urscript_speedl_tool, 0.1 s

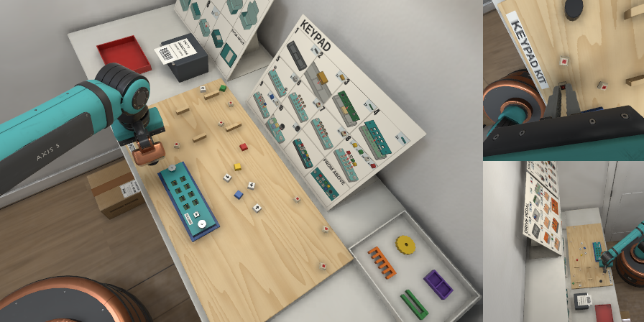R -206 677 404, 0 100 0, 90 0 44, 10. Camera 721, 6 87 48, 100 -7 0

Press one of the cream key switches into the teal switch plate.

speedl(in_tool([0.003, 0.008, -0.007, 0.00, 0.00, 0.00]), a=5)
rq_move(254)
